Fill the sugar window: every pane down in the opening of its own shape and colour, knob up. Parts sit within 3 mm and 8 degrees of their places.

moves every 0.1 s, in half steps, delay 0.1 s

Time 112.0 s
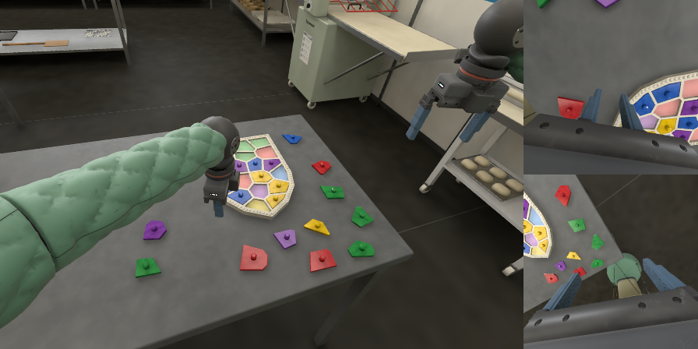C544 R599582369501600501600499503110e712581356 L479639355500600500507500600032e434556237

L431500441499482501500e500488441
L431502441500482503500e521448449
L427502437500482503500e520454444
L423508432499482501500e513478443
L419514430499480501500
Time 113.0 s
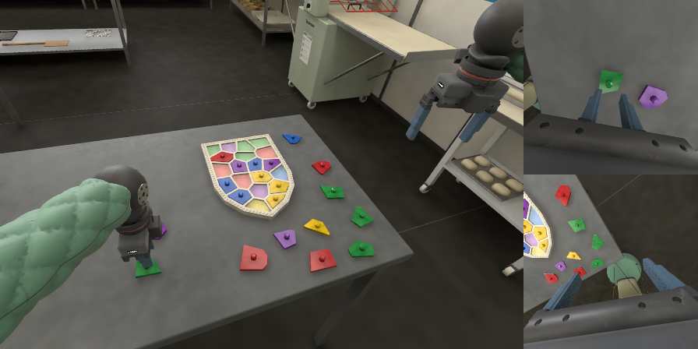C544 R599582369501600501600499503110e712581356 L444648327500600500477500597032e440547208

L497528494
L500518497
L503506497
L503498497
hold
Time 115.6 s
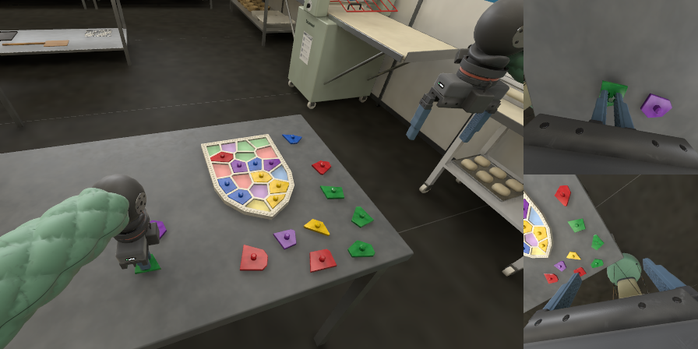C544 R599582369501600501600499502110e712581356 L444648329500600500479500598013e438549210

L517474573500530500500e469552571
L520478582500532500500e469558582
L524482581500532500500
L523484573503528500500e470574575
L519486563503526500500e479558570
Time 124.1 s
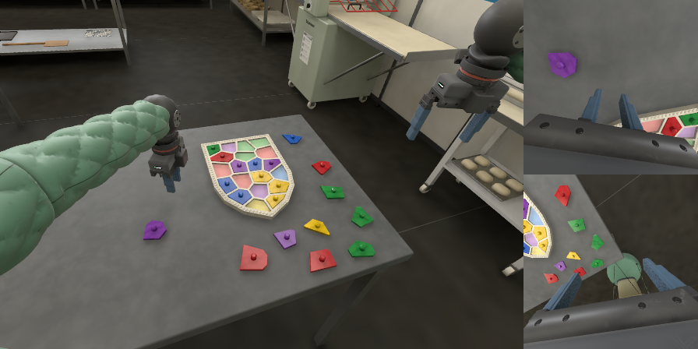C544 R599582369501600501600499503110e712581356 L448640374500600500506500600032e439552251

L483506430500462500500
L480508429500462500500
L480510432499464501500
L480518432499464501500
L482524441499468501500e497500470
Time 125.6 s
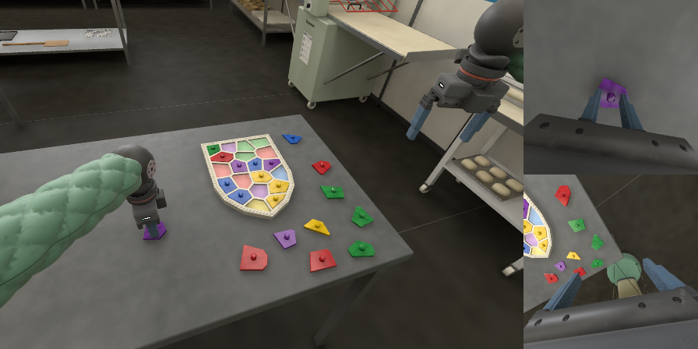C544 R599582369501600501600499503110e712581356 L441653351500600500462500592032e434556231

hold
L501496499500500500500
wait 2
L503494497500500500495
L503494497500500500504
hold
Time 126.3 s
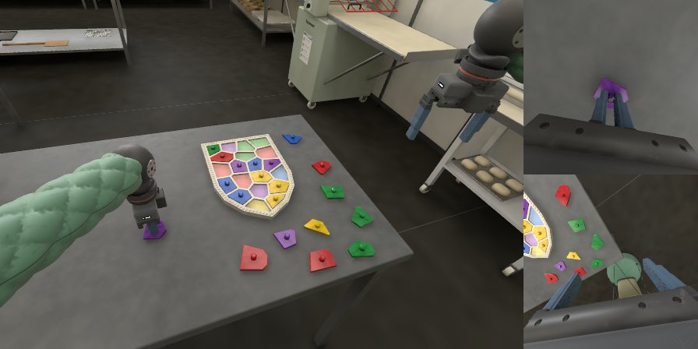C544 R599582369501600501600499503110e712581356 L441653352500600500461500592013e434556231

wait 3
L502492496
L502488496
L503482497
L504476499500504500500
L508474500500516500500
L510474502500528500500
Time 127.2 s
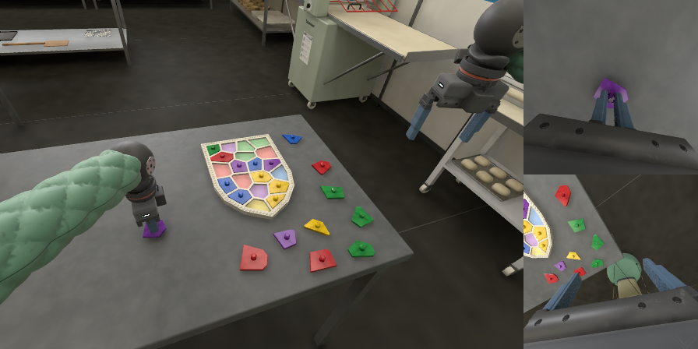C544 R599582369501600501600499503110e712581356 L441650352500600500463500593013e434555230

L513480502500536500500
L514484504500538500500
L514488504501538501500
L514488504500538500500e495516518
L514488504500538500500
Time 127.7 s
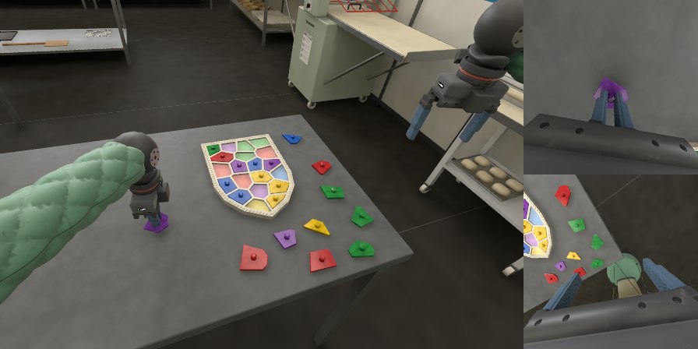C544 R599582369501600501600499503110e712581356 L444647353500600500495500600013e433559231

L515488505500538500500
L514492504500538500500
L514490504500538500500
L514490504500538500500
L517490504500538500500
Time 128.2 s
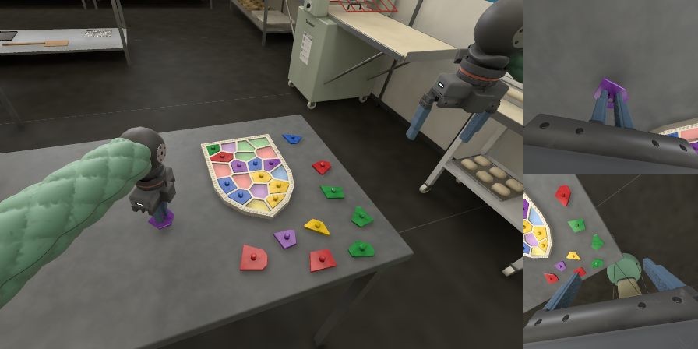C544 R599582369501600501600499503110e712581356 L447645355500600500529500596013e431562232

L517490504500538500500
L517490504501538499500
L517490504500538500500
L517492504501538501500e500504524
L515492505501538501500
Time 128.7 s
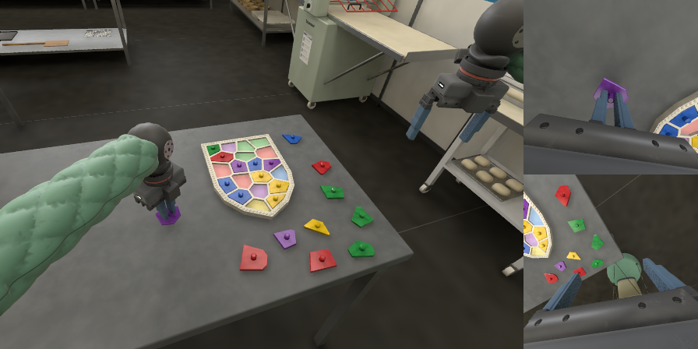C544 R599582369501600501600499503110e712581356 L451643357500600500560500580013e431565234

L517490507501538499500
L518492505500538500500
L518492505500538500500
L517492507500538500500
L517492507500538500500
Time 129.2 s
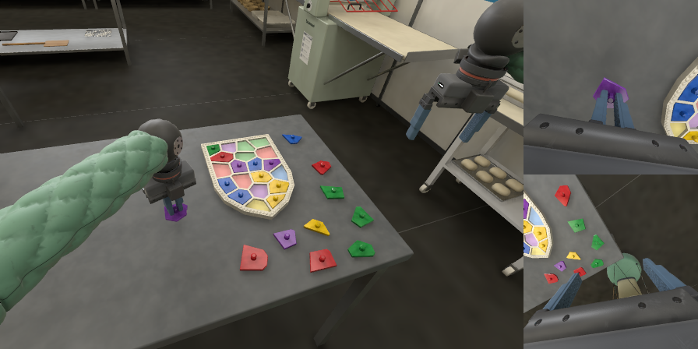C544 R599582369501600501600499503110e712581356 L455642359500600500584500554013e430567236

L518490505500538500500
L519490507500538500500
L519490507500538500500
L519492507500538500500
L519492507501538499500
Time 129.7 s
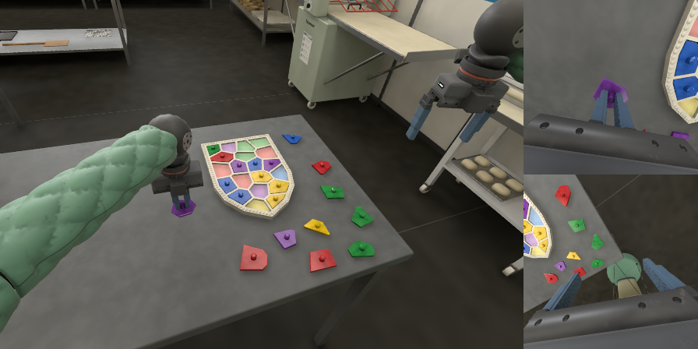C544 R599582369501600501600499503110e712581356 L459641362500600500597500523013e431566240

L519494507501538499500
L519494507501538501500
L522494507501538501500
L524492508500538500500
L525492510500538500500
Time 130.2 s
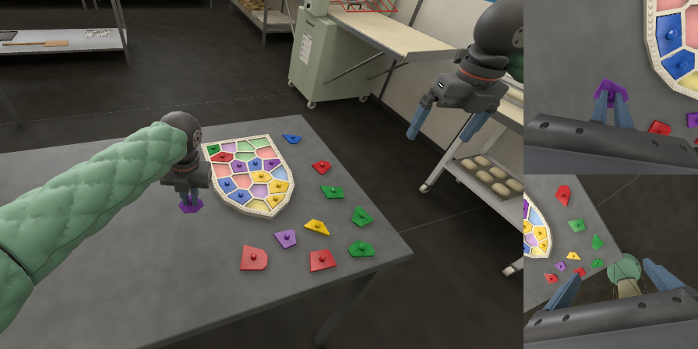C544 R599582369501600501600499503110e712581356 L464641365500600500599500488013e431565244

L525492510500538500500
L526494509500538500500
L528492510500538500500
L529492512501538499500
L530492513501538499500
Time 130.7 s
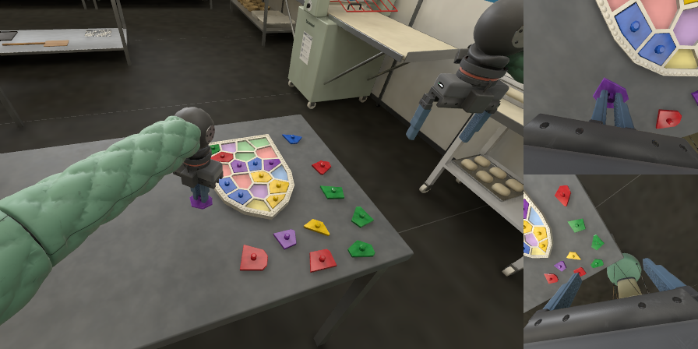C544 R599582369501600501600499503110e712581356 L470640368500600500589500455013e433562249

L532494514500538500500
L536494516500538500500
L537494518500538500500
L540494518500538500500
L547492522503538500500
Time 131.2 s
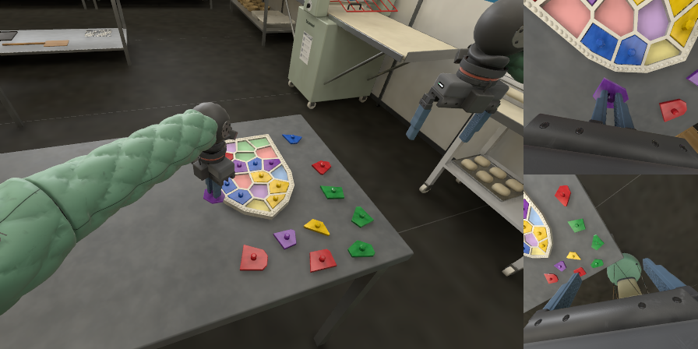C544 R599582369501600501600499503110e712581356 L479639373500600500568499427013e437558257

L554494524501538499500
L562494528500538500500
L573498537500534500500
L583502544500530500500
L581508546501520499500
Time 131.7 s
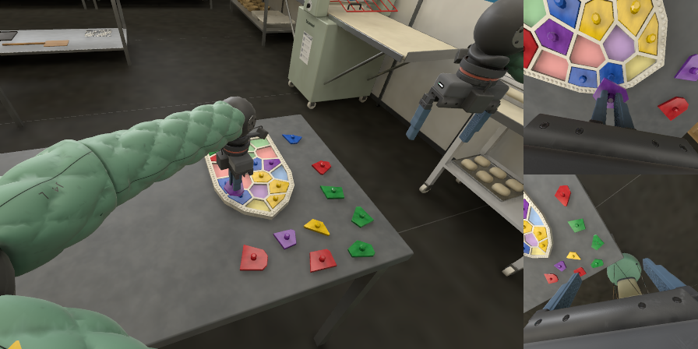C544 R599582369501600501600499503110e712581356 L495639381500600499541499409013e445551271

L571516541501512499500
L550524525
L533528513
L515526502
L507520499
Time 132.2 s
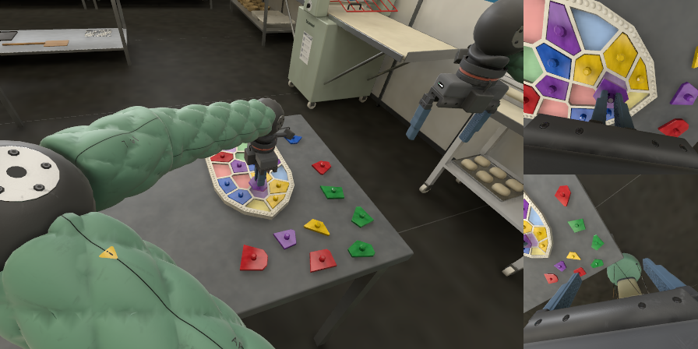C544 R599582369501600501600499503110e711581356 L508645390501600499534499406013e452549283

L502512496
hold
hold
hold
hold
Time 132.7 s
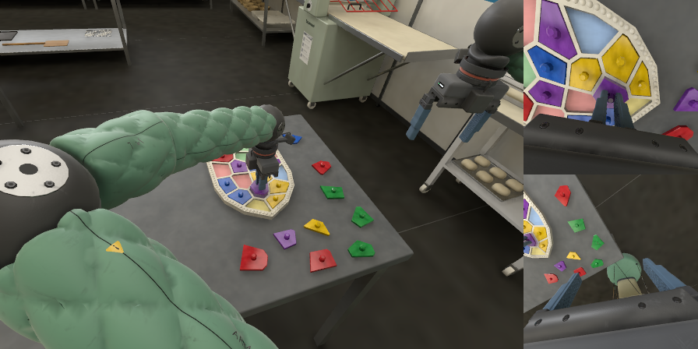C544 R599582369501600501600499503110e712581356 L509648389501600500534499406013e452549283

L500496497
L500496494
L500498494
L502500496
L502502496
L502502496
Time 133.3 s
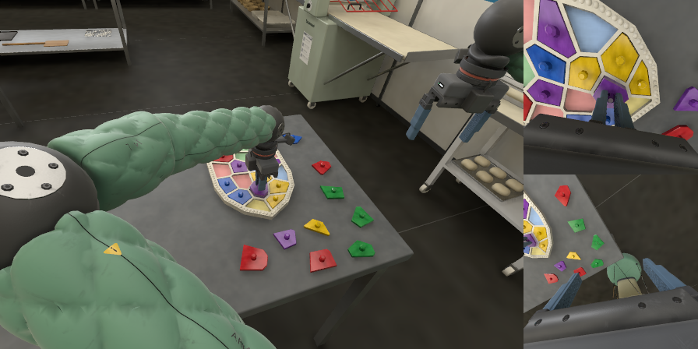C544 R599582369501600501600499503110e711581356 L508649389501600500534499406013e451549283

L503502497
L503502497
L501502499
L500500497
L500500497
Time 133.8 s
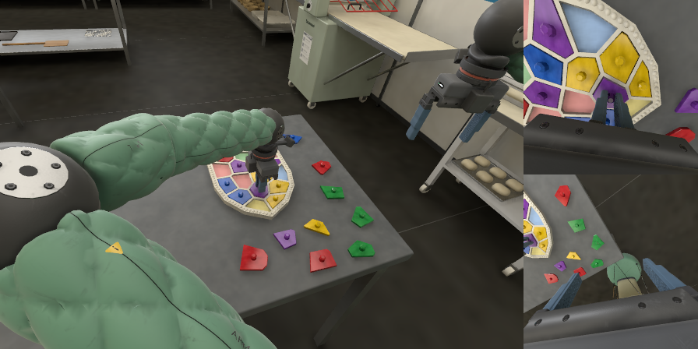C544 R599582369501600501600499503110e711581356 L508650389501600500534499406013e451550283

L501500499
L503502497
L503500497
L503500497
L501500499
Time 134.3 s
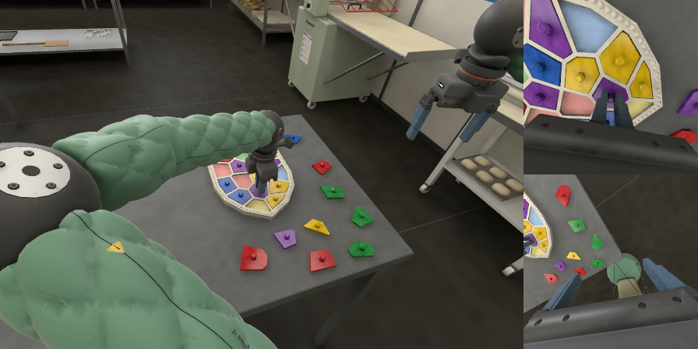C544 R599582369501600501600499503110e711581356 L508651389501600500534499406013e451550284

hold
L500498497
hold
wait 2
L503498497500500500514
L503498497500500500507
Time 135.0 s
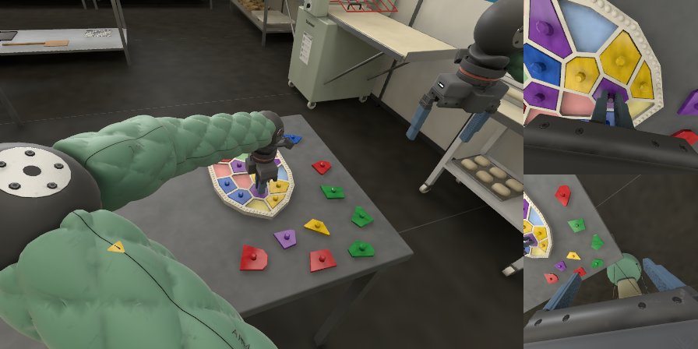C544 R599582369501600501600499503110e711581356 L508652389501600500534500406013e451550284

hold
hold
hold
hold
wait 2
L500482497
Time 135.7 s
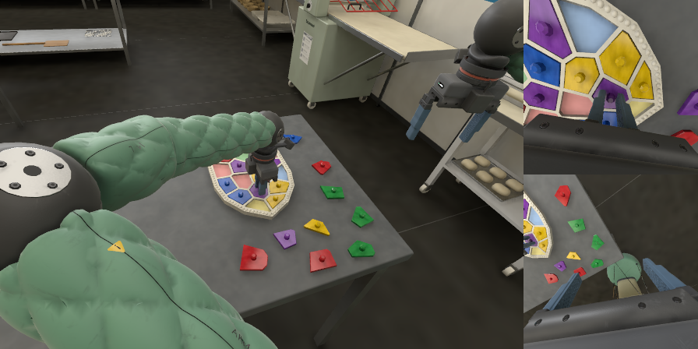C544 R599582369501600501600499503110e711581356 L508652389501600500534500406020e451550284

L502466496500498500512
L506454489501488501500
L511454479501476501500
L513462472500468500500
L514474471500466500500
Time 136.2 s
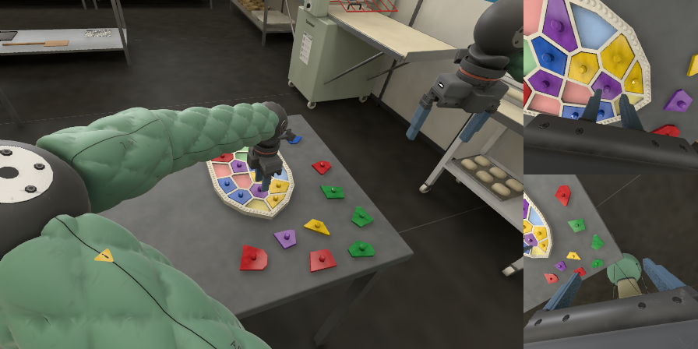C544 R599582369501600501600499503110e711581356 L510643385501600500547500412032e451546279

L514482471500464500500
L513486470499462501500
L514488468499462501500
L516488470500462500500
L516490470500462500500
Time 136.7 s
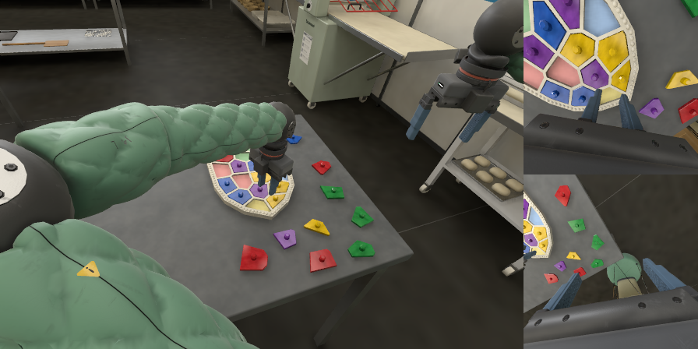C544 R599582369501600501600499503110e711581356 L513640378500600500574500433032e452541274

L516492470500464500500
L514494468500464500500
L514496468499464499500
L514496468499464499500
L516498470500462500500
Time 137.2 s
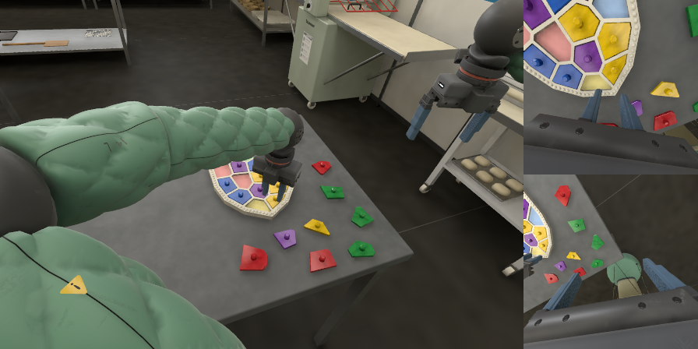C544 R599582369501600501600499503110e711581356 L516639370501600500592499461032e453537270

L516498470500462500500
L516498470500462500500
L514500468500462500500
L516498470500464500500
L516502470500464500500
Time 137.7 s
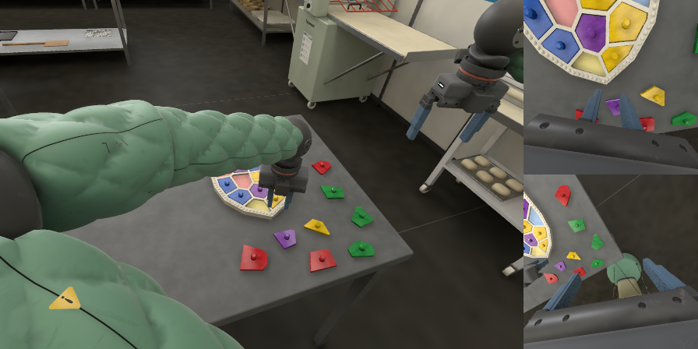C544 R599582369501600501600499503110e711581356 L520640363500600500600500494032e455532267

L514502471500462500500
L514506471500464500500
L514506471500464500500
L514508468500462500500
L514512468499462501500
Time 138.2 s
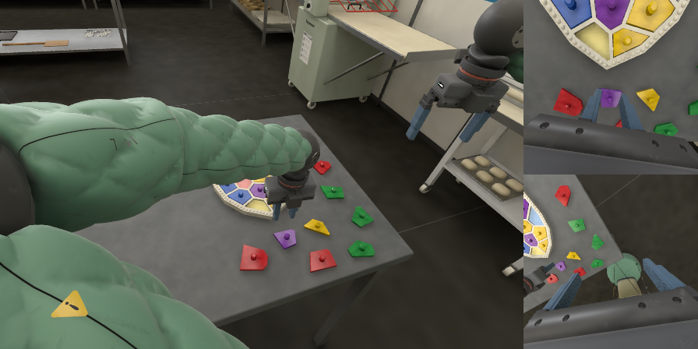C544 R599582369501600501600499503110e711581356 L523642355500600501596500528032e459526264

L514516468500464500500e506500513
L514522471500466500500e489522515
L510530478500474500500e487526522
L506534486500484500500e501516531
L505532493
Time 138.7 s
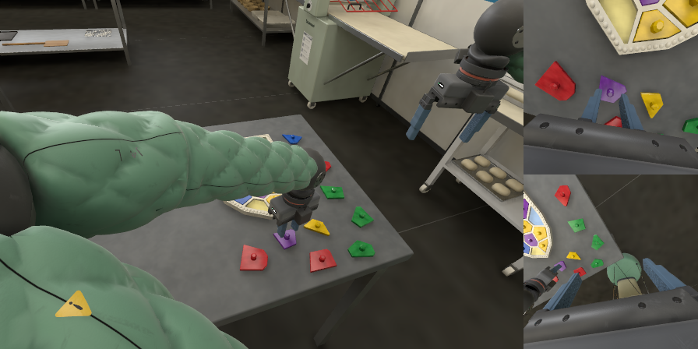C544 R599582369501600501600499503110e711581356 L526650349500600500585500552032e458528265

L506524495
L504510496
hold
hold
hold
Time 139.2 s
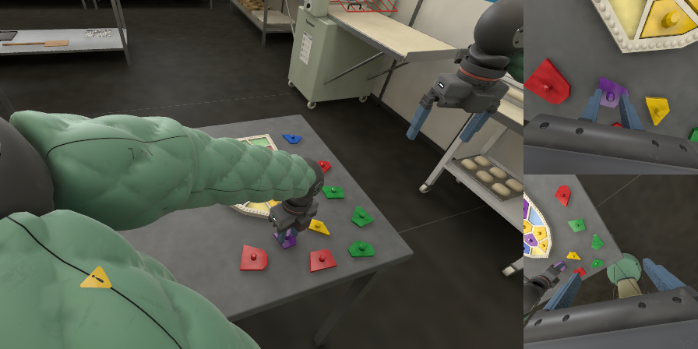C544 R599582369501600501600499503110e711581356 L526653349500600500585500552032e458528267

hold
hold
L503498500
hold
L501498499
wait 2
L501496499500500500477
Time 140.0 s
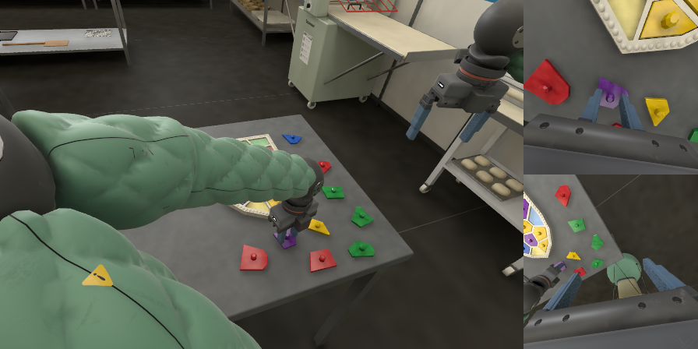C544 R599582369501600501600499503110e711581356 L526654349500600500585500552032e459528268

hold
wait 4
L503498497500500500495
L503498497500500500504
hold
hold
